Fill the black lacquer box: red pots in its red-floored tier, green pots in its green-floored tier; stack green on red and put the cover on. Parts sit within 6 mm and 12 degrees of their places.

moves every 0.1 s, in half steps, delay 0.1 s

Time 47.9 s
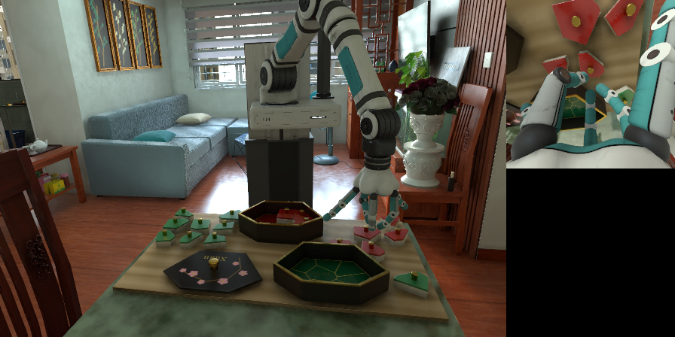C519 R573608439500600500520500402020t500481646i612464631m510514646r490514646l389464631e549469502

R499546502
R497528503
R497514501
R499506502
hold
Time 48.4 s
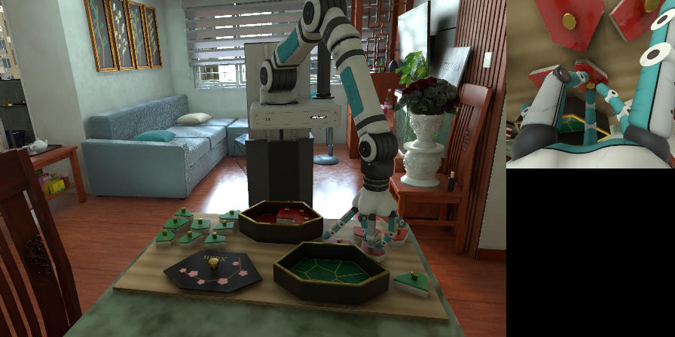C519 R573620439500600500520500402021t500481646i612464631m511515647r489514646l389464631e551476498

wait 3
R497498501t500501500m499498500r501499500l499499498
Rt500504500m497496500r503496500
Rm497496500
Rt500504500m497495500r503496500
Rt500504501m497495500r501500500
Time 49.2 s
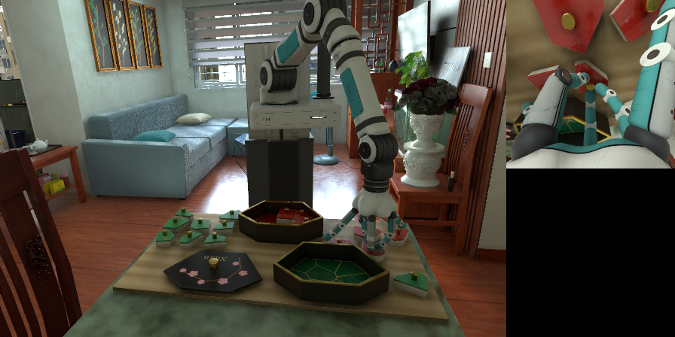C519 R573620439500600500520500402015t500484646i612464631m509512647r491512647l391464633e551477497

Rt500505500m499499499
Rt500502498i501499499m498497497r502497498l496499497
Rt500502497i498500501m497497497r503496498l499500499
R497492501i497501503l500501500
R499482502i496501503l502501502
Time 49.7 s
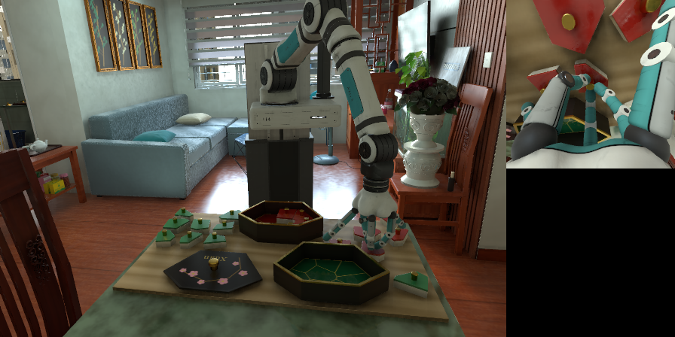C519 R573620439500600500520500402011t500486646i611464631m508510647r492511647l390464632e551477497

R499470502i495502504m498498499r502498499l505502504
R499448502
R495430502i495502503l503501502
R485432512500496500500i496501503l503501502
R472446520500490500500
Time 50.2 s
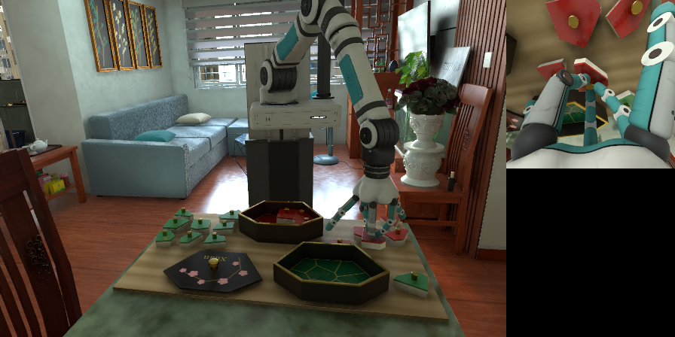C519 R572609439500600500520500402011t500486646i605466636m508510647r492511647l395466636e549469502

R451468532500480500500
R432484544500472500500
R413492555500466500500
R404496562499462502500
R401498565499460502500
